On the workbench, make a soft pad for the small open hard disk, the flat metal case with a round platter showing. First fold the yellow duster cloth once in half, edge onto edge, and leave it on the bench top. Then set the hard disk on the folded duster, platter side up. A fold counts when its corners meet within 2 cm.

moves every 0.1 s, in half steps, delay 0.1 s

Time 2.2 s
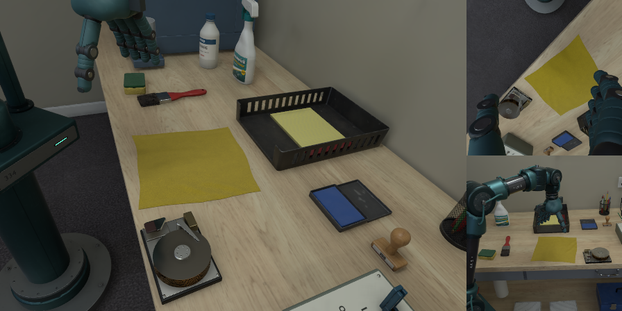C538 R453554376500600500535500594126t500424645i535574647m512574647r488574647l465574647

hold
R512508499500496500500t500503500i500496500m500496500r500496500l500496500
R529520498499492498500t500507500i500493500m500493500r500493500l500493500
R552534496498486497500t500510500i500490500m500490500r500490500l500490500
R570546493496480495500t500510499i500490499m500490499r500490499l500490499
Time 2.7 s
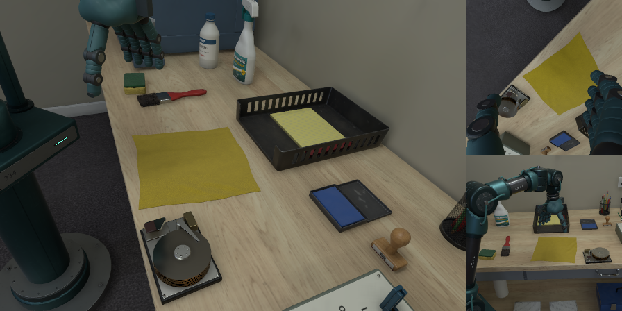C538 R458558376501600499530500595118t500431645i535566647m512566647r488566647l465566647

R584556492496476495500t500509499i500490499m500490499r500490499l500490499
R587560492495476494500t500508500i500490500m500490500r500490500l500490500
R590560493495474494500t500507499i500490500m500490500r500490500l500490500
R588558491497474492500t500507499i500489500m500489500r500489500l500489500
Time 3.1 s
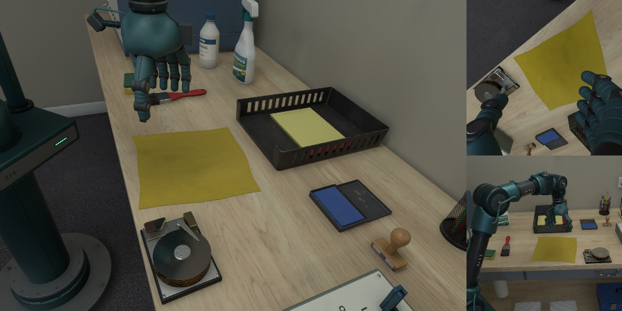C538 R476569374505600497514502599096t500440645i535554647m512554647r488554647l465554647

R590558493497474492500t500507499i500489500m500489500r500489500l500489500
R588558491497476492500t500508500i500488500m500488500r500488500l500488500
R590560493495476494500t500509500i500488500m500488500r500488500l500488500
R588560491495474494500t500510500i500488500m500488500r500488500l500488500
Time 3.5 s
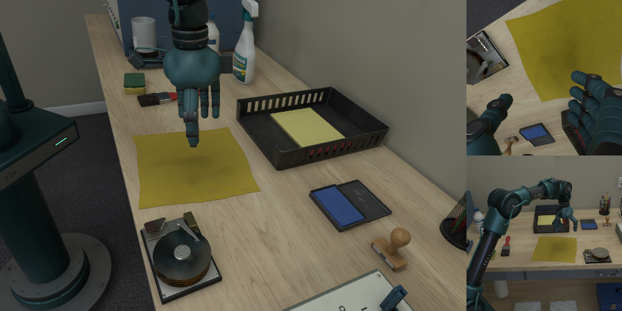C538 R494581372509600496497504600075t500447645i535540647m512540647r488540647l465540647

R587558492495474494500t500511500i500488500m500488500r500488500l500488500
R584556492497476492500t500511500i500488500m500488500r500488500l500488500
R572548493498480494500t500511500i500488500m500488500r500488500l500488500
R554536495496486495500t500511500i500495500m500495500r500495500l500495500
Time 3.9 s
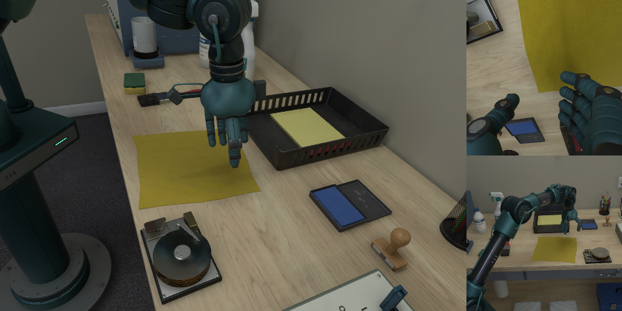C538 R510592371513599496480507598050t500457645i535526647m512526647r488526647l465526647

R533522498498490497500t500511500i500495500m500495500r500495500l500495500
Rt500512500
Rt500512500i500498500m500498500r500498500l500498500
Rt500503500
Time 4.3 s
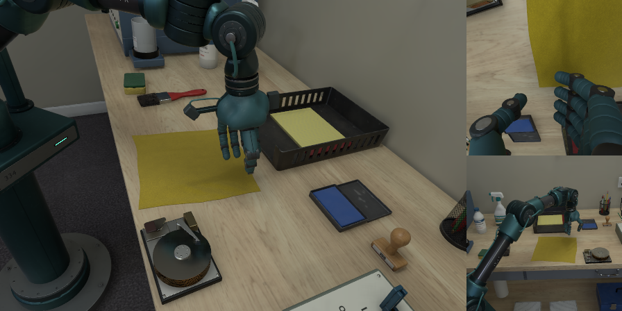C538 R515595371515599496476508597035t500468645i535521647m512521647r488521647l465521647

Rt500506498i500497499m500497499r500497499l500497499
Rt500503499i500499500m500499500r500499500l500499500
R500508500501500502500t500506500i500501500m500501500r500501500l500501500
R496526501503498508500i500501500m500501500r500501500l500501500
R494548502504496515500t500501500
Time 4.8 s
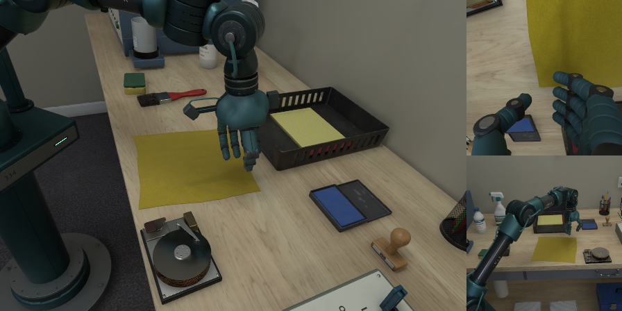C538 R515596371514599496476507597029t500474644i535521646m512521646r488521646l465521646

R491566502504494519500t500507497i500497499m500497499r500497499l500497499
R491572504506494521500t500502500i500500501m500500501r500500501l500500501
R491562502t500505499i500499500m500499500r500499500l500499500
R496550501502498506500t500499501i500502500m500502500r500502500l500502500
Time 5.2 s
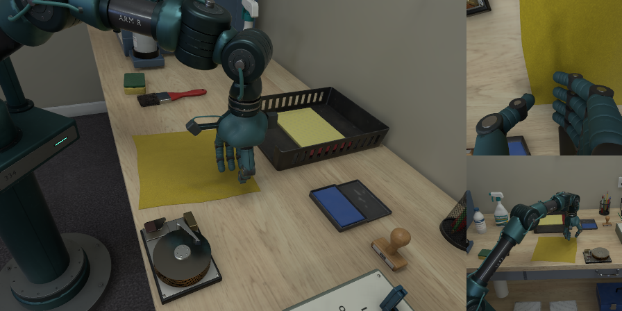C538 R513609371501600500472501596024t500478643i535520646m512520646r488520646l465520646

R497536500i500501500m500501500r500501500l500501500
R500530500
hold
Rt500498501
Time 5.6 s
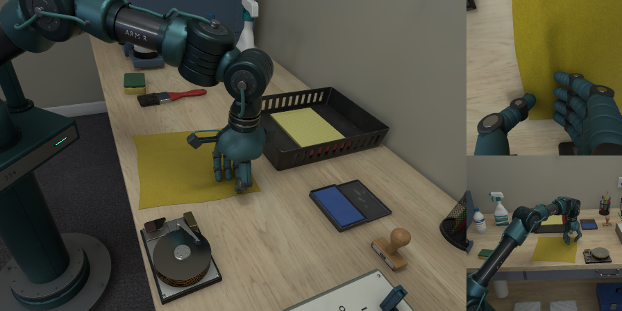C538 R512613371500600500471500596024t500478644i535520646m512520646r488520646l465520646

Ri500501501m500501501r500501501l500501501
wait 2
R500514503t500502501i500497501m500497501r500497501l500497501
R501508504t500503501i500496501m500496501r500496501l500496501
R499506506i500496500m500495500r500495500l500495500
R499508506t500504500i500495500m500494500r500494500l500494500
R498508507t500505500i500495500m500494500r500494500l500494500
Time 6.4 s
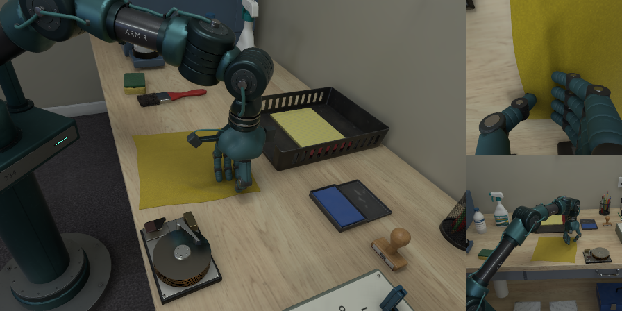C538 R512613372500600500471500596019t500480644i535517647m512516647r488516647l465516647

R498508507i500495500m500495500r500495500l500495500
R498508507t500504500i500495500m500495500r500495500l500495500
R498508507t500504500i500495500m500495500r500495500l500495500
R498508507t500504500i500495500m500495500r500495500l500495500
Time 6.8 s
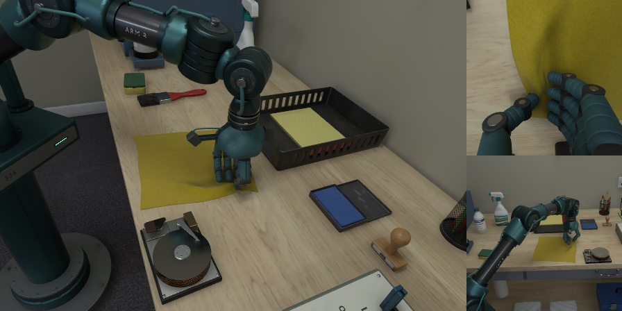C538 R512613373500600500471500596008t500484644i535511647m512510647r488510647l465510647

R498508507t500504500i500495500m500495500r500495500l500495500
Rt500504500i500495500m500495500r500495500l500495500
Rt500499500i500495500m500494500r500495500l500495500
Ri500495500m500494500r500495500l500495500
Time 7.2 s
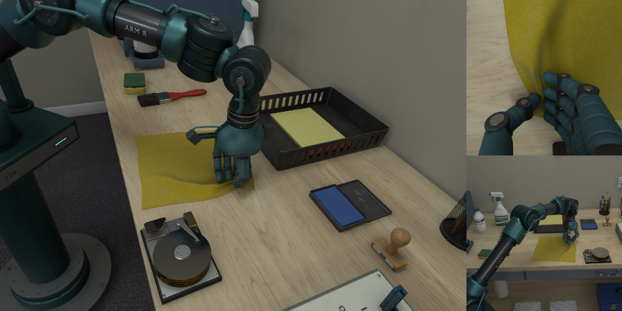C538 R511613374500600500471500596002t500485644i535505647m512506647r488504647l465504647

R500508500t500503499i500499499m500498499r500499499l500499499
Rt500506498i500499499m500499499r500499499l500499499
Rt500509498i500499499m500499499r500498499l500499499
Rt500509497i500498499m500498499r500498499l500498499
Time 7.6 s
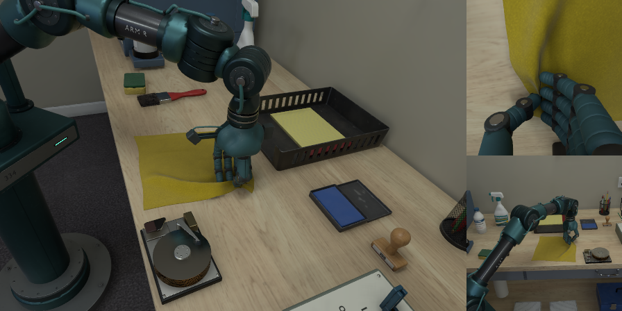C538 R511613374500600500471500596000t500487643i535502646m512502646r488502646l465501646

hold
hold
hold
R488488504499498498500
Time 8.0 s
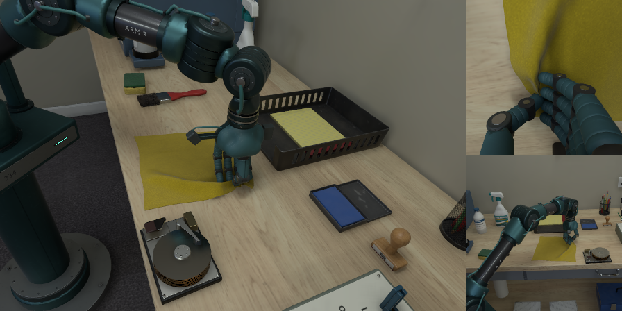C538 R511614374500600500471500596000t500489643i535501645m512503646r488502646l465500645

R479470508499496496500
R470448510500494493500
R466442511498494491500r500498499
R462436513498492491500
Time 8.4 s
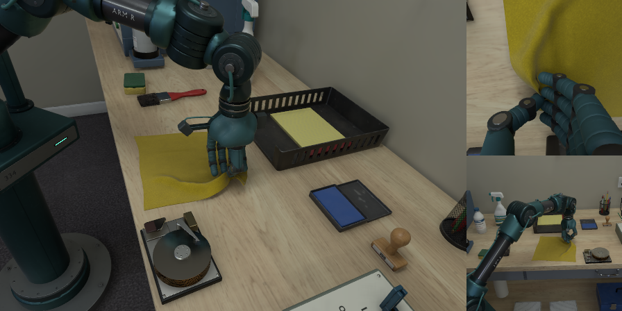C538 R506605376505600499468502595000t500491643i535501645m512504647r488501646l465500645

R464436515498492491500
R465436516498492491500
R465438524496490491500
R465440534494486489500
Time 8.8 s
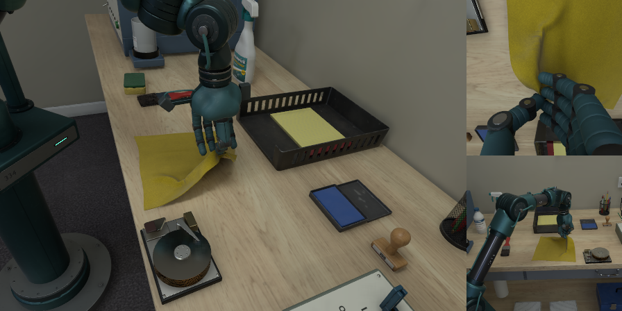C538 R499593380511599498463506592000t500491643i535501645m512504647r488501646l465500645

R466440541492484489500
R466440545490482487500
R468444547490482487500
R473454540493486490500
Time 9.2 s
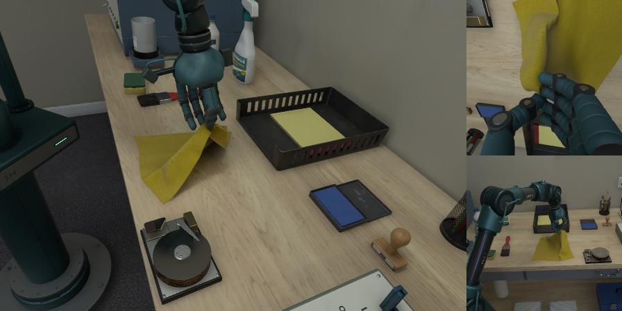C538 R492581388521598494453516587000t500491643i535501645m512504647r488501646l465500645

R480464530495490494500
R489480516498494497500
hold
hold
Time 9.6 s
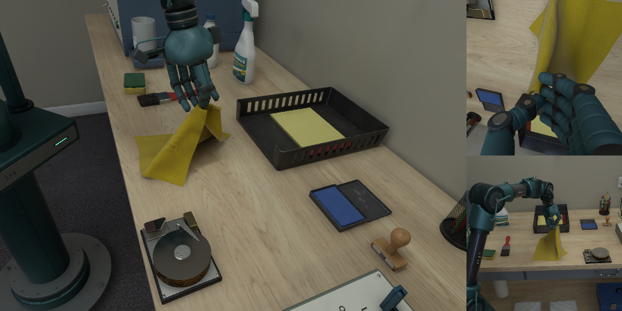C538 R490576392524597492449519584000t500491643i535501645m512504647r488501646l465500645

hold
hold
R506518511494500499500
R511536524489498498500
R516550538487494500500
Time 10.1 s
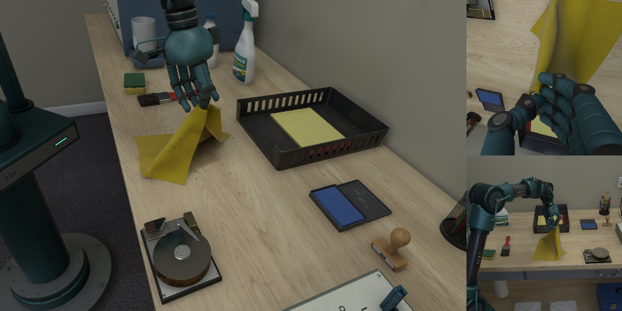C538 R490578393524596490449521583000t500491643i535501645m512504647r488501646l465500645

R518552541487490500500
R520556543488488501500
R518554541488488501500
R516548538490490500500
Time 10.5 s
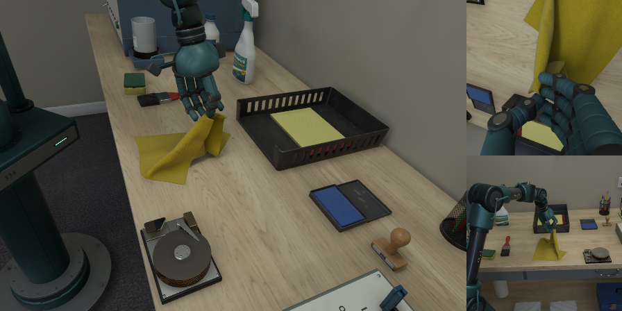C538 R494589401525595484444528578000t500491643i535501645m512504647r488501646l465500645

R512538533492492499500
R507524520
hold
hold
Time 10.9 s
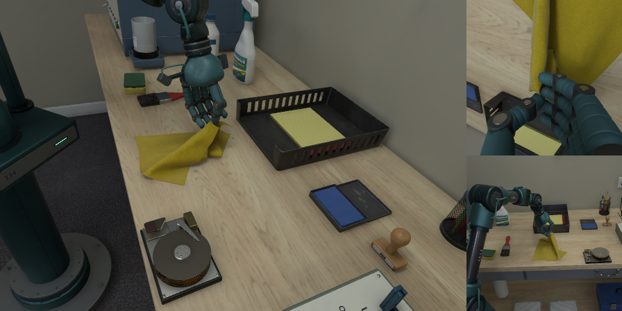C538 R496596406526595481440532574000t500491643i535501645m512504647r488501646l465500645

hold
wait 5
R507488490505504504500
R514476479512510509500
R520466467518518514500
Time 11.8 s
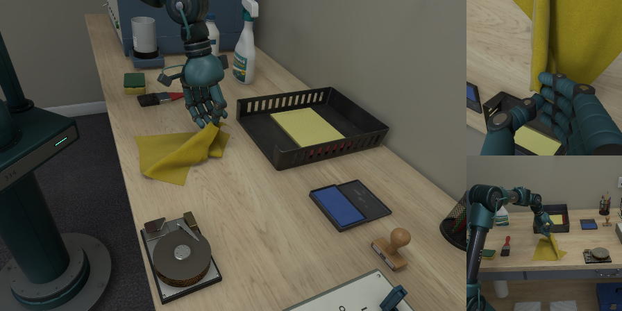C538 R497594405524595482441529576000t500491643i535501645m512504647r488501646l465500645

R524460459522522516500
R528462454525524516500
R531472452524522515500
R536494448516520508500
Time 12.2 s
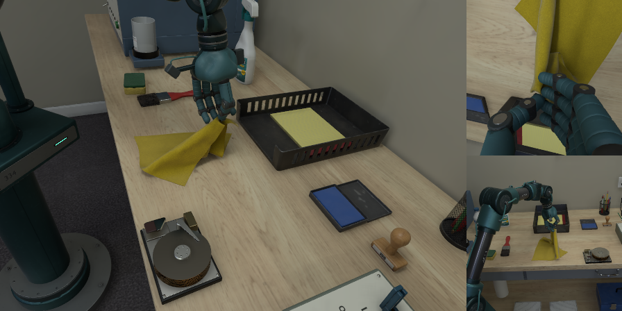C538 R502587398512599494451511587000t500491643i535501645m512504647r488501646l465500645

R539512446507520502500
R543526448502520499500
R541530449499518496500
R538530457501516494500
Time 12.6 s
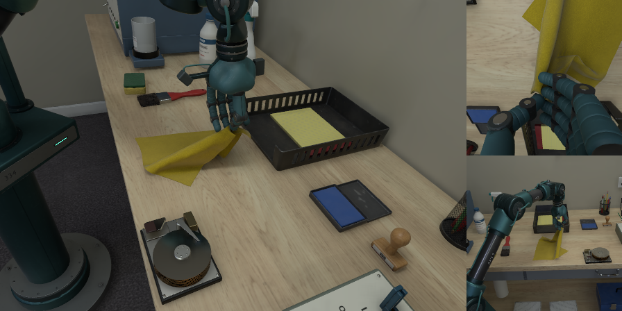C538 R510589387510600498464506593000t500491643i535501645m512504647r488501646l465500645

R531524464499512496500
R519516478500508497500
R508506491
hold
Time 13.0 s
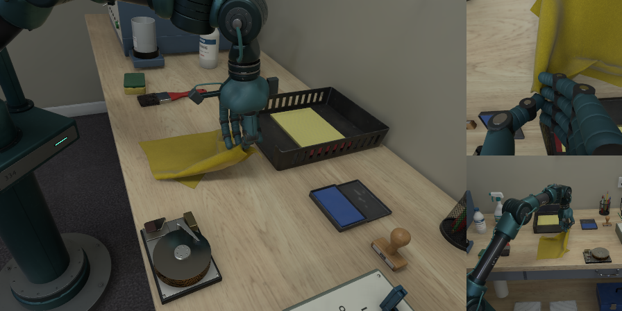C538 R515593381512599497471506595000t500491643i535501645m512504647r488501646l465500645

hold
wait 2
R499502498
R502510483499498498500
R506520465
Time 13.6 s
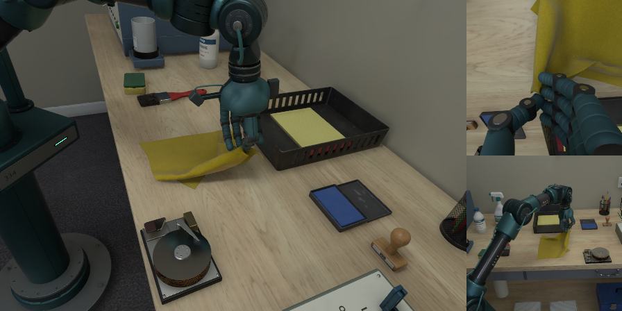C538 R515594381512599497471506595000t500491643i535501645m512504647r488501646l465500645

R507530452499498498500
R506532448498498497500
R508530451
R508524457498500497500
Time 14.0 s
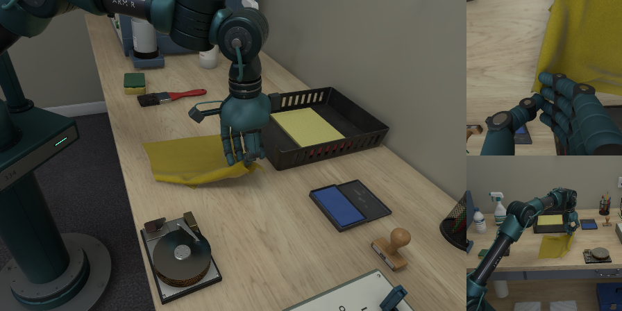C538 R516599372514599496469508595000t500491643i535501645m512504647r488501646l465500645

R505516474
hold
hold
hold
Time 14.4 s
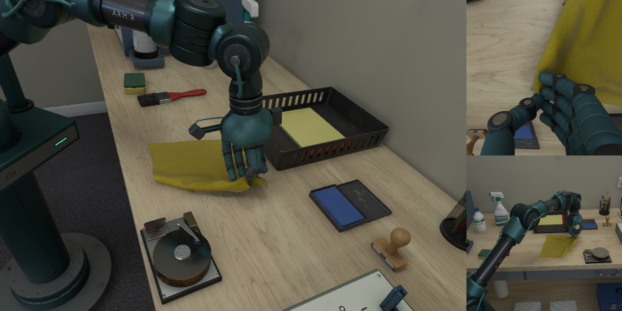C538 R517602367515599496470509595000t500491643i535501645m512504647r488501646l465500645

hold
R494492519500498503500
R490486540501496504500
R487480560501496504500
R487482565502496506500
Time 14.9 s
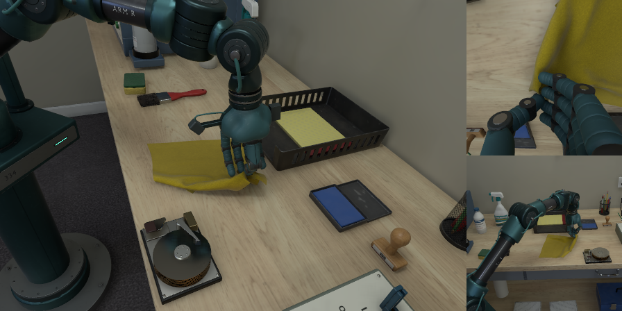C538 R516600372513599496468508594000t500491643i535501645m512504647r488501646l465500645

R485488569499496506500
R485500566498494507500
R487512565493494508500
R489524558489494508500
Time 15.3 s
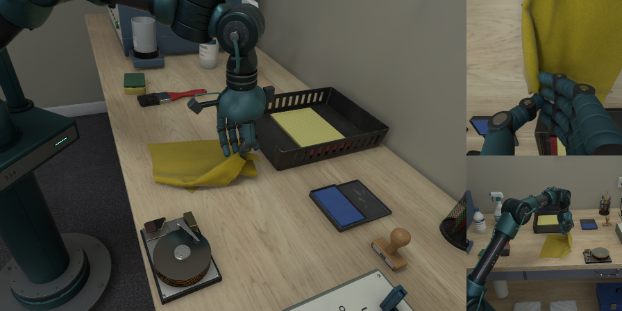C538 R513599385509599495464508593000t500491643i535501645m512504647r488501646l465500645

R491528552488494507500
R493524540488496504500
R494516525492498503500
R498506511
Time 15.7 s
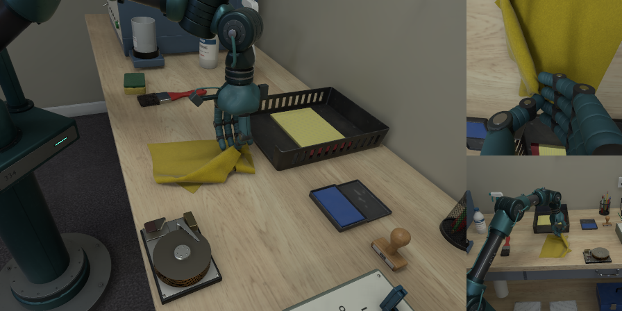C538 R511604395506599488461514591000t500491643i535501645m512504647r488501646l465500645

hold
R500500500
hold
hold
hold
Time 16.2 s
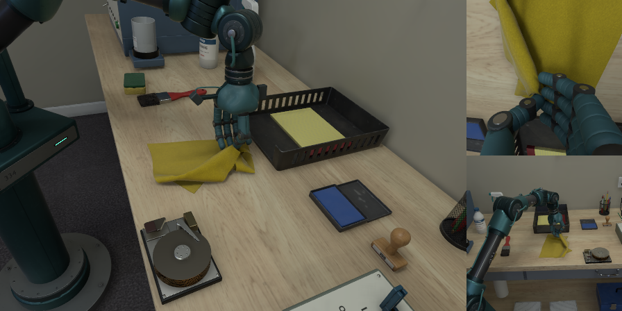C538 R511604395505599487461514591000t500491643i535501645m512504647r488501646l465500645

hold
R499510506
R498522514
R496528518
R498528517
R498526517
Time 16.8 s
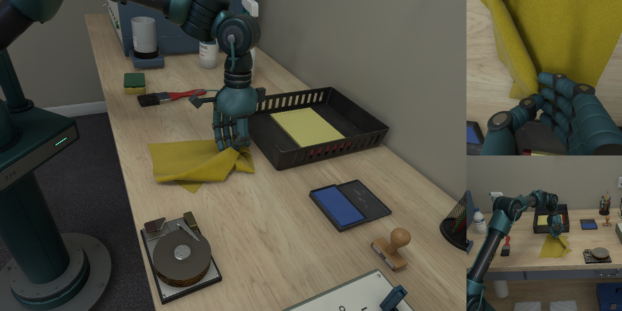C538 R510608398505599487461514591000t500491643i535501645m512504647r488501646l465500645

R498524514
R497514510
R498506504
hold
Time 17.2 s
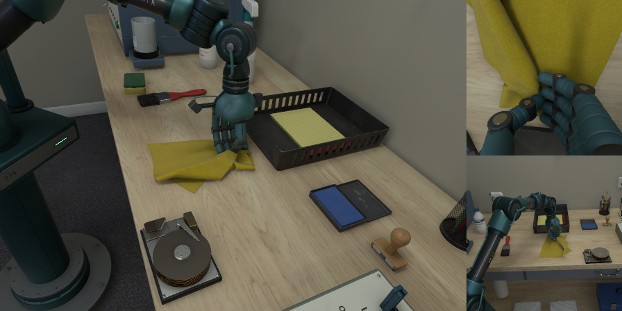C538 R510612400505599487461514591000t500491643i535501645m512504647r488501646l465500645

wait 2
R501498502
R501496502t500501499i500503501m500500499r500502500l500503501
R500496503t500493501i500513502m500509500r500507500l500513502
R500496503t500485502i500515501m500518500r500520502l500517501
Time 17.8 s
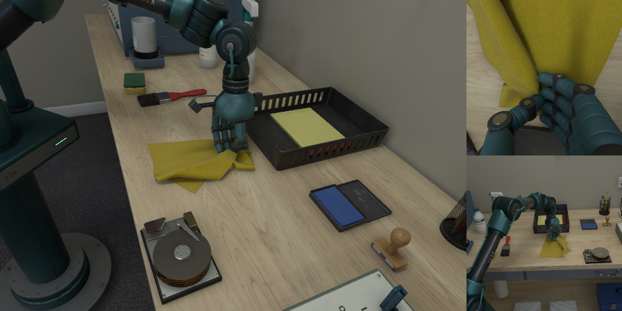C538 R510612401505599487461514591000t500491642i535502646m512505647r488502646l465501646

R500496503t500483502i500518501m500516500r500517501l500520501
R500496503i500513500m500513500r500513500l500513500
R500494503i500510500r500509500l500509500
R500496503i500505500
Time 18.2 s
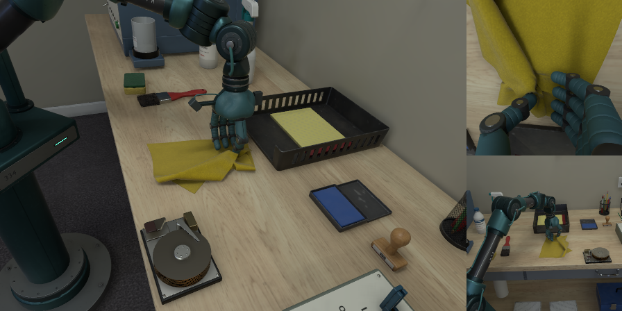C538 R510611401505599487461514591026t500477644i535520647m512522647r488519646l465520647

hold
Rr500501500
hold
hold
R498480511t500501500
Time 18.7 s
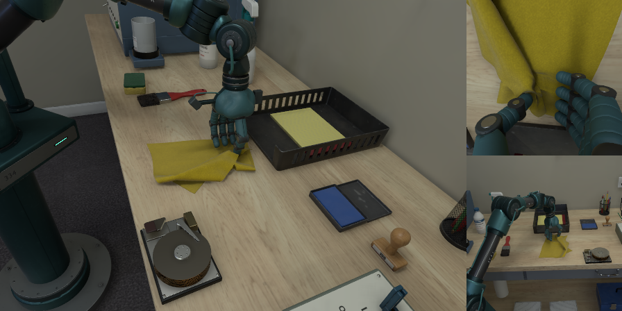C538 R510611401505599487461514591032t500474644i535524647m512524647r488524647l465524646

R496460521t500504499i500499500m500499500r500498500l500499500
R490444523t500502500
R483444510r500499500
R470452480503506500500t500504499i500498500m500498500r500498500l500498500
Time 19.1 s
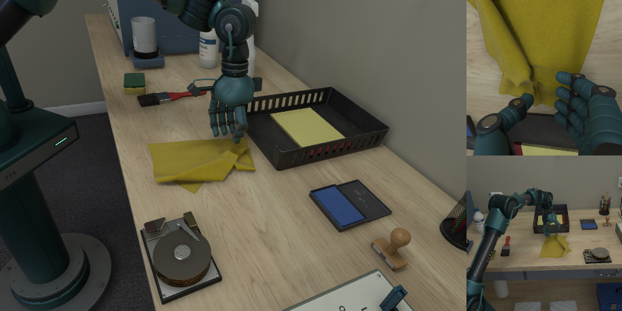C538 R508601405506599487461514591029t500476644i535523647m512523647r488522647l465523646

R461466444507512500500t500501500i500501500m500500501r500499500l500501500
R455476424508514501500t500503499i500499500m500499500r500498500l500499500
R453480420508512501500t500500501i500499500m500498500r500499500l500499500
R451480419508512501500
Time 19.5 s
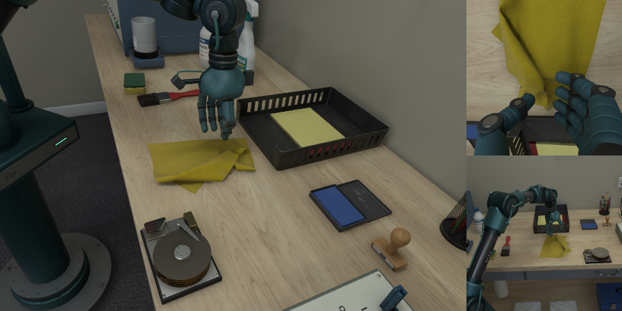C538 R499595392505600491468510594026t500477644i535522647m512522647r488521647l465522646

R453480420508514501500t500499500m500499500
R453480420508514501500
R457480422507512500500
R462484433506510501500
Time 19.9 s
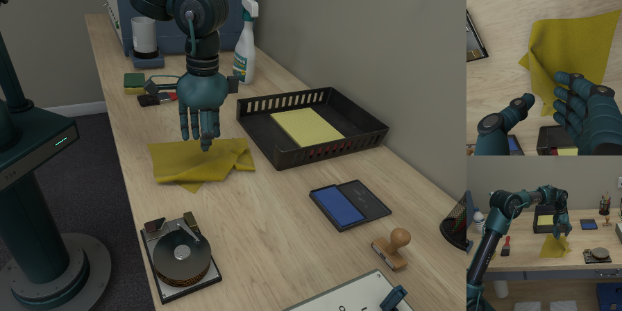C538 R490591376504600497477504597026t500477644i535521646m512521647r488521647l465521646

R471488452506508501500
R484494472
hold
hold
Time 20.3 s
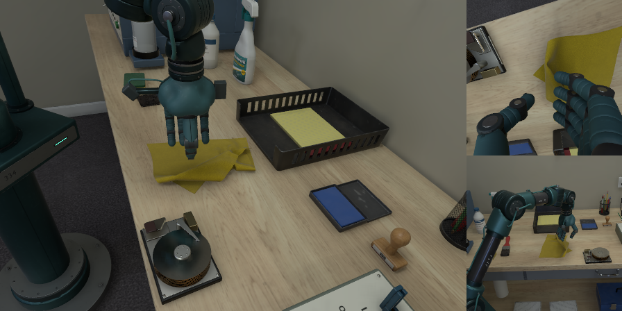C538 R486590369504600499480502598026t500477644i535521646m512521647r488521647l465521646

hold
R500504500504506499500
R503510500510514500500
R504518499514522499500
R506524498519528498500
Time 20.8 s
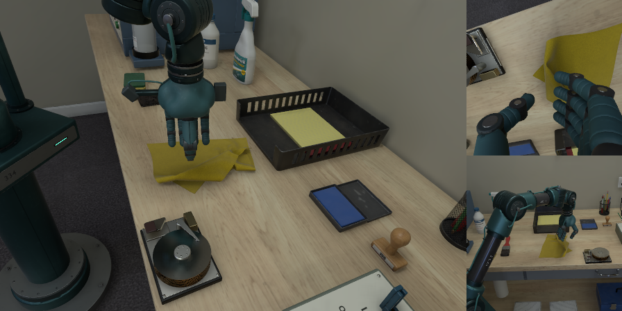C538 R487591370504600503486498599026t500477644i535521646m512521647r488521647l465521646

R505526496522532496500
R506526498525532496500
R506526498525532496500
R506526498525532496500
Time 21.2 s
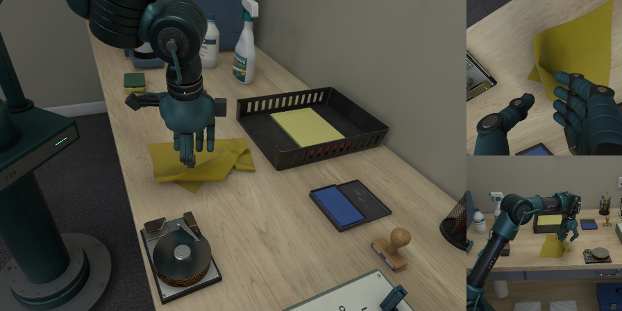C538 R488596370507598516508483598026t500476644i535521646m512521647r488521647l465521646

R504526499525534496500
R504528499525534496500
R504528499525532496500
R503526498523530498500
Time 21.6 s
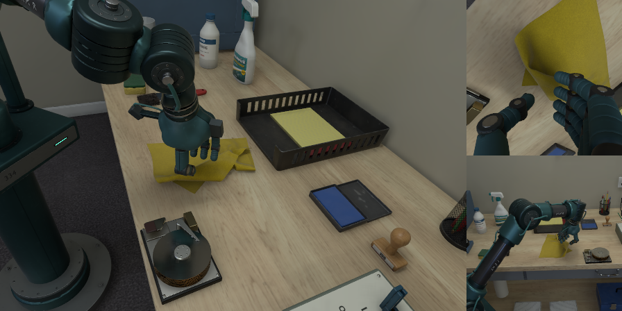C538 R489601370515594529529468590026t500476644i535521646m512521647r488521647l465521646

R503522498522528499500
R502522499519526498500
R503526500512516499500
R502532499
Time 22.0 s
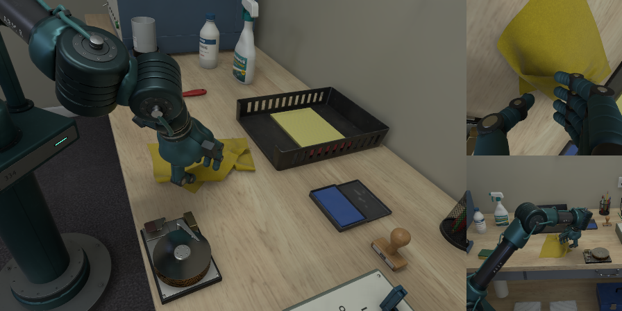C538 R490606370522590538545456578026t500476644i535521646m512521647r488521647l465521646

R502534499
R500528500
R498518501
Rt500499501
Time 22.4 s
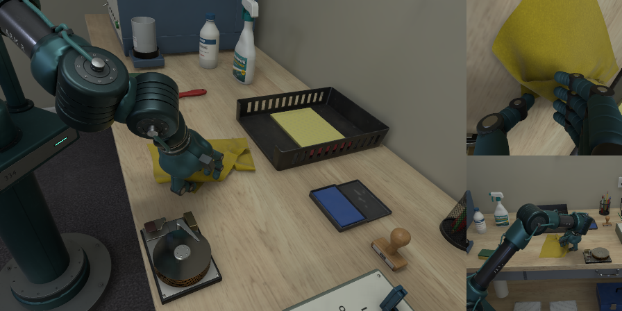C538 R490611369523589539546455577025t500478643i535521646m512521647r488521647l465521646

R501506502
Rt500496502
R501504502502500499500
Rt500495503
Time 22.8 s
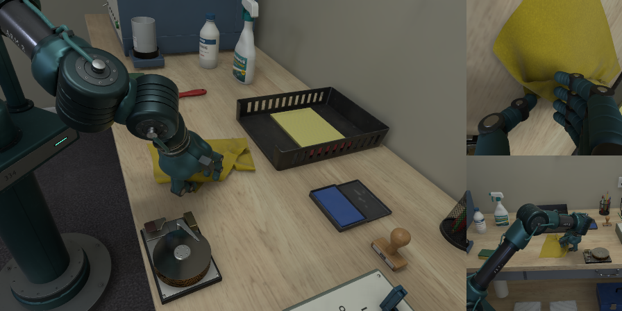C538 R490612369523589539546455577023t500480643i535521646m512521647r488521647l465521646

Rt500494503
R498506497t500493503
R489506486
R484506475t500492502
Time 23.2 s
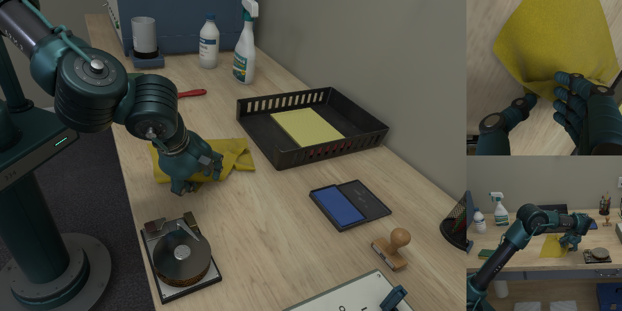C538 R490611369523589539545455577022t500480644i535521646m512521647r488521647l465521646

R481506472t500491503
R481506472497500502500t500490503
R482506473494500505500t500489503
R484508475492500506500t500488503
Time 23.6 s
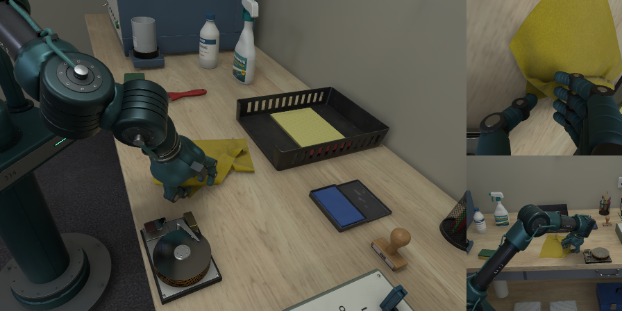C538 R486611363523590538546456577022t500480644i535521646m512521647r488521647l465521646

R485508476490500507500
R488508481492500506500t500487503
R493508490495500504500t500486503
Rt500486503
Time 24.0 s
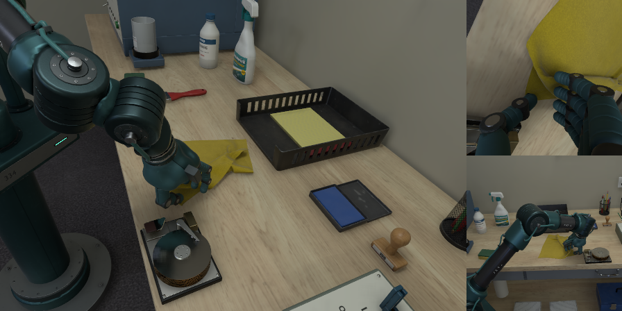C538 R484612359520592533547462580023t500480644i535521646m512521647r488521647l465521646

Rt500485503
hold
Rt500485503
Rt500485503
R496508498t500484502
R490508493500502503500
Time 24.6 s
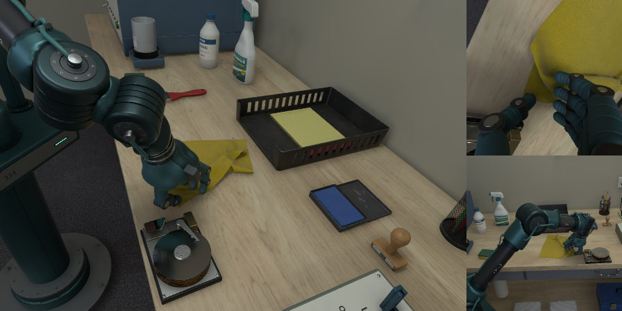C538 R484612359520593532547462580025t500478644i535521646m512521647r488521647l465521646

R484508485
R480508483498502501500t500486503
R478508481498502501500
R478510484497504502500t500499501i500499500m500498500r500499500l500499500
